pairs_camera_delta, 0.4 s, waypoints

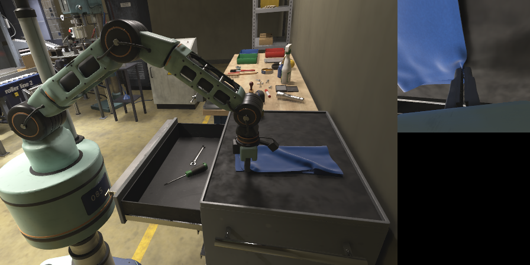R 157 130 795, 9 83 55, -7 55 -83, 3. Camera 1452, -8 -89 -46

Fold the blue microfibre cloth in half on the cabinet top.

position x=-1 y=-24 z=-6 rotation rx=+0.0 ry=-0.1 rz=-0.1 grip=+3
